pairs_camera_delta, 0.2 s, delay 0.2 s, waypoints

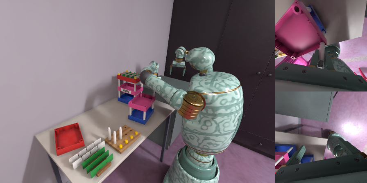R 380 -171 1300, -4 91 42, 96 15 -23, 110. L 142 0 1125, 5 99 14, 95 -10 30, 17. Base. Camera 679, 4 -91 -42

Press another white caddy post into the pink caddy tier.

R: position x=+0 y=+0 z=-1 rotation rx=+0.3 ry=-0.7 rz=+0.0 | L: position x=+0 y=+0 z=+1 rotation rx=+0.1 ry=+0.0 rz=+0.2 grip=+19
